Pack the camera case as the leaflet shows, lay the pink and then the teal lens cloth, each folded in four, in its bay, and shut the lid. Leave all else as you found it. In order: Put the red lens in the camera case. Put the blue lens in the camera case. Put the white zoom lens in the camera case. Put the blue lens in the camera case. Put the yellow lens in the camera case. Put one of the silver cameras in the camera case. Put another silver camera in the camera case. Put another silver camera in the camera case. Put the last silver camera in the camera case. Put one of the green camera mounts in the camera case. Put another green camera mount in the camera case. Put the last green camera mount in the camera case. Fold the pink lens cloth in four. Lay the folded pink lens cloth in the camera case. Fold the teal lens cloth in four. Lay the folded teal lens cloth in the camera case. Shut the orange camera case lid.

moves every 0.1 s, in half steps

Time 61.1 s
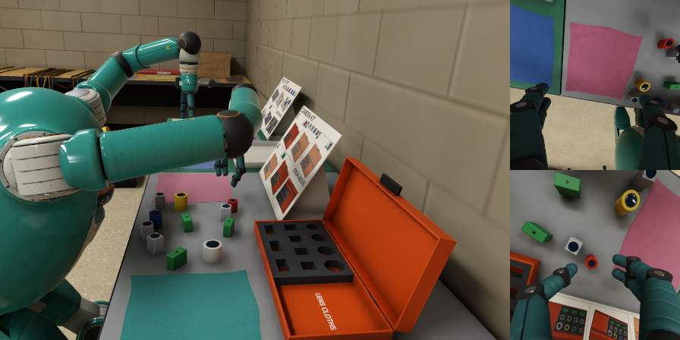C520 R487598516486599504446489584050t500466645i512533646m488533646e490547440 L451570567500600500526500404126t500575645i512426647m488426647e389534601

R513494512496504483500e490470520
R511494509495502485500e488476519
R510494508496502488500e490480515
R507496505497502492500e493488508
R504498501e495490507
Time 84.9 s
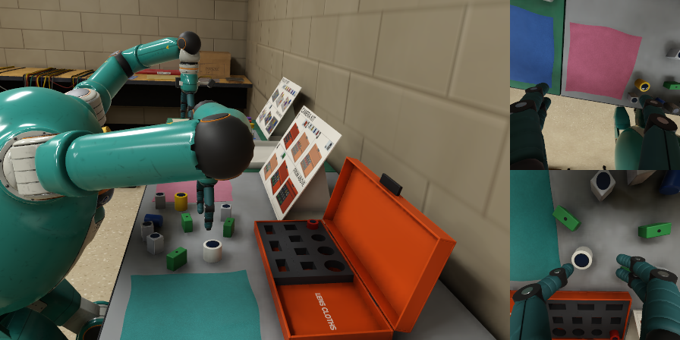C520 R478603459500600501481500598062t500460646i512539647m488539647e489539385 L451570567500600500526500404126t500575645i512426647m488426647e389534601

R521510463500512500500
R515516474
R507522488498502499500
R503520497
R500514500
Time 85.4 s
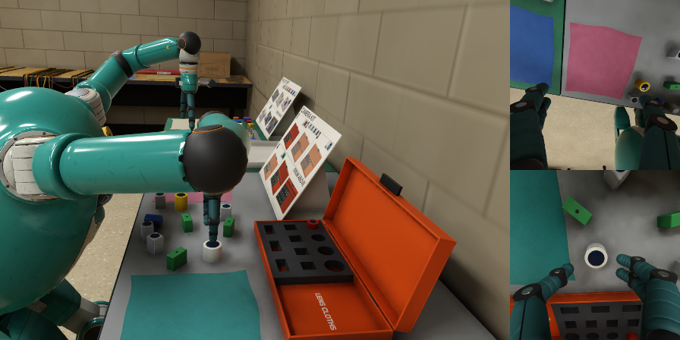C520 R482607454500600500487500599062t500460646i512539647m488539647e488542379 L451570567500600500526500404126t500575645i512426647m488426647e389534601

R500508500
hold
hold
R499504502
R499508502
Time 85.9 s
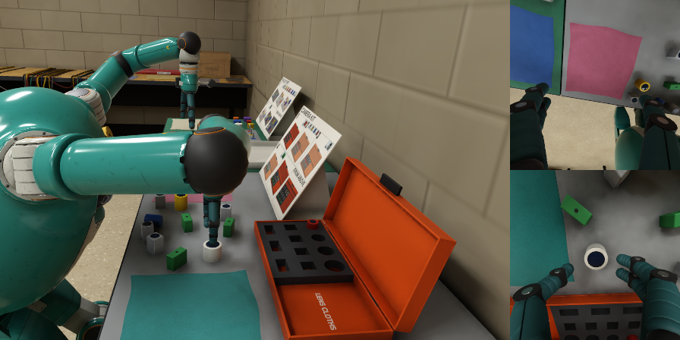C520 R482609454500600500487500599062t500460646i512539647m488539647e488543380 L451570567500600500526500404126t500575645i512426647m488426647e389534601

R502516501
R502524501
R500526500
R500526500
R500526500
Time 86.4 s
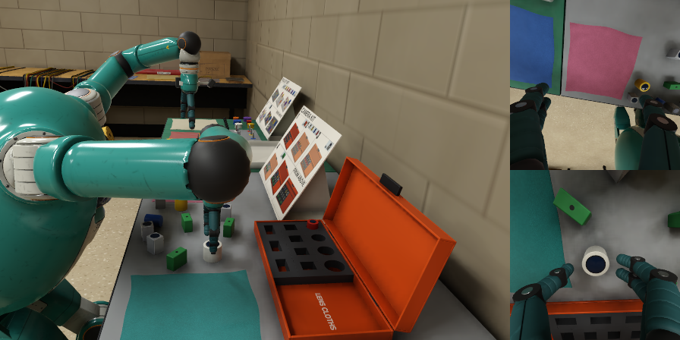C520 R482615454500600500487500599062t500460646i512539647m488539647e489546380 L451570567500600500526500404126t500575645i512426647m488426647e389534601

R500524500
R500518500
R500512500
R500506500
hold
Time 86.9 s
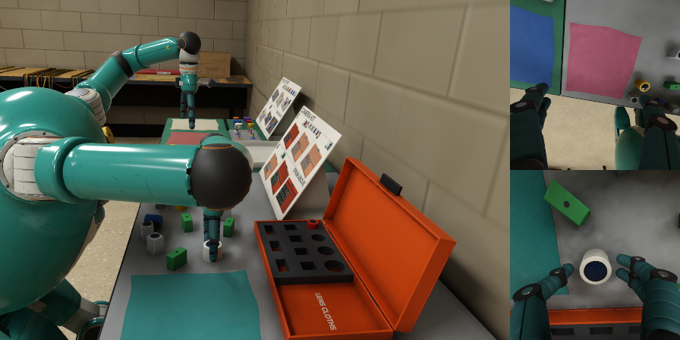C520 R482619454500600500487500599062t500460646i512539647m488539647e489548381 L451570567500600500526500404126t500575645i512426647m488426647e389534601

hold
Rt500504500i500496500m500496500
Rt500505500i500495500m500495500
Rt500505500i500495500m500495500
Rt500505500i500495500m500495500
Rt500505500i500495500m500495500
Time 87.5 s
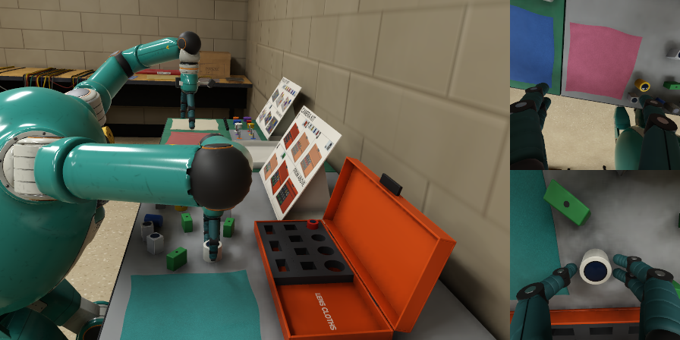C520 R482619454500600500487500599050t500466646i512533647m488533647e489548381 L451570567500600500526500404126t500575645i512426647m488426647e389534601

Rt500505500i500495500m500495500
Rt500506500i500495500m500495500
Rt500506500i500495500m500495500
Rt500506500i500495500m500495500
Rt500501500i500495500m500495500
Rt500503499i500498499m500498499
Rt500507498i500496499m500496499
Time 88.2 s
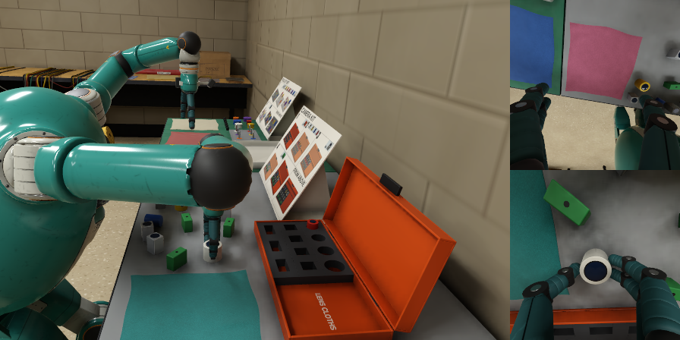C520 R482619454500600500487500599038t500472646i512527647m488527647e489548381 L451570567500600500526500404126t500575645i512426647m488426647e389534601

Rt500510497i500495498m500495498
hold
Ri500494499m500494499
hold
Rm500493499
hold
R500498500
R500496500
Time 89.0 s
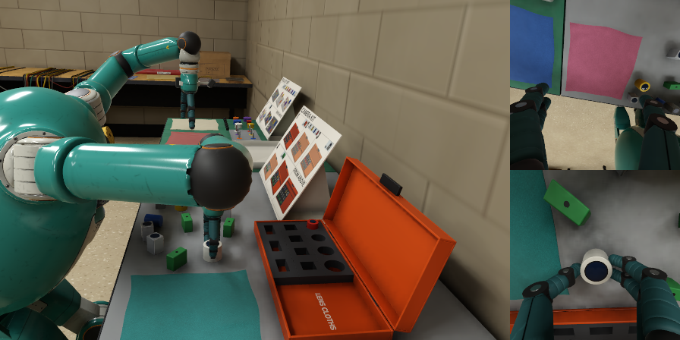C520 R482619454500600500487500599037t500473645i512527647m488527647e489548381 L451570567500600500526500404126t500575645i512426647m488426647e389534601

R500492500
R500492500
R500492500
R500494500
R500496500
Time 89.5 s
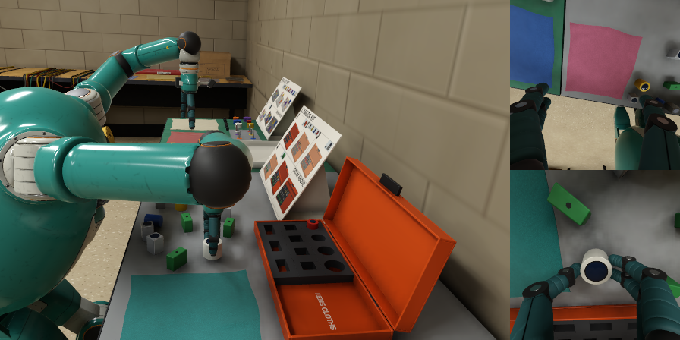C520 R482617454500600500487500599037t500473645i512527647m488527647e489548380 L451570567500600500526500404126t500575645i512426647m488426647e389534601

hold
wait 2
R500494500
R500488500
R500480500e496482499
R500472500
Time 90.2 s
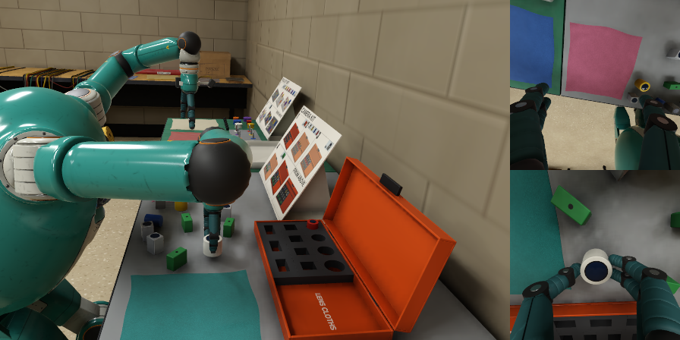C520 R482615454500600500487500599037t500473645i512527647m488527647e489546380 L451571567499600500526500404126t500575645i512426647m488426647e389534601

R504464500
R512460498
R530468495
R549480492
R563490489
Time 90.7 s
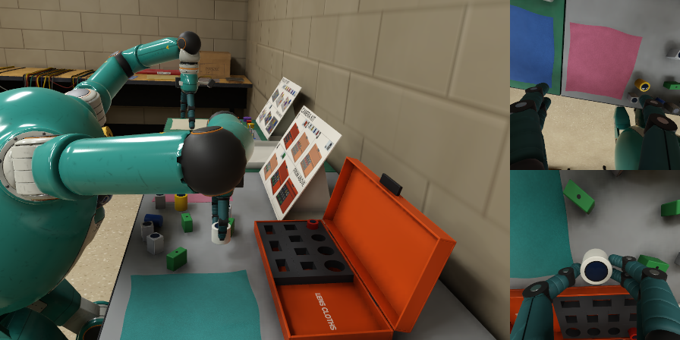C520 R487607453500600500487500599037t500473645i512527647m488527647e487542378 L451570567500600500526500404126t500575645i512426647m488426647e389534601

R570498487
R572502486
R572502486500500500500e500504496
R571500485e501500503
R570500487500500500500e503500508
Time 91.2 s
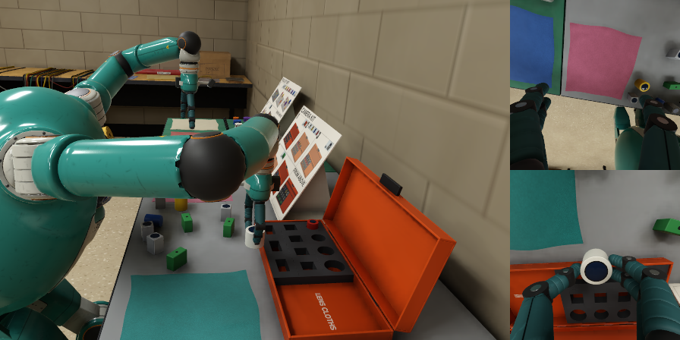C520 R508606449500600500487500599037t500473645i512527647m488527647e487543377 L451570567500600500526500404126t500575645i512426647m488426647e389534601

R572500488
R572498488
R570500487
R572500486
R572502486
